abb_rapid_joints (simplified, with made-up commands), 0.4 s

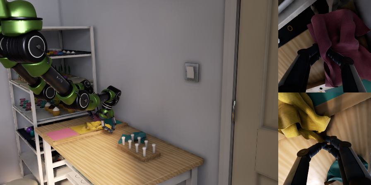R joints -27 40 50 22 -107 46, 610 82 804, 22 0 -97, 93 -29 21, 0, tips 0 -2 144, 12 4 147, -12 -2 144. L joints 23 35 57 -153 68 -66, 684 446 800, 0 17 -98, 82 -57 -10, 0, tips 0 7 145, 12 -3 146, -12 -3 146. Torso joints 600. Base. Camera -204 -1303 1383, 59 78 -21, 80 -60 -3
T_ROB_R: MoveAbsJ [-27.3,39.7,50.1,22.4,-106.6,46.0], v10, fine, tool0;
T_ROB_R: g_MoveTo 0.0;
T_ROB_R: Set_thumb [0.0,-2.1,143.8];
T_ROB_R: Set_index [11.5,4.4,147.3];
T_ROB_R: Set_middle [-11.5,-2.1,144.4];
T_ROB_L: MoveAbsJ [22.6,34.6,57.4,-153.3,68.3,-65.5], v10, fine, tool0;
T_ROB_L: g_MoveTo 0.0;
T_ROB_L: Set_thumb [0.0,6.7,144.9];
T_ROB_L: Set_index [11.5,-3.0,145.6];
T_ROB_L: Set_middle [-11.5,-2.9,146.1];
Set_torso [600.2];
Set_base [0.0,0.0,0.0];

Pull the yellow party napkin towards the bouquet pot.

T_ROB_R: MoveAbsJ [-27.2,39.6,50.2,22.3,-106.7,46.1], v10, fine, tool0;
T_ROB_R: Set_thumb [0.0,27.7,122.5];
T_ROB_R: Set_index [11.5,-24.1,130.3];
T_ROB_R: Set_middle [-11.5,-22.2,131.1];
T_ROB_L: MoveAbsJ [21.9,33.1,61.1,-151.8,71.8,-65.3], v50, fine, tool0;
T_ROB_L: Set_thumb [0.0,-24.4,123.9];
T_ROB_L: Set_index [11.5,20.6,131.7];
T_ROB_L: Set_middle [-11.5,21.4,131.3];
Set_base [0.0,-0.1,0.0];
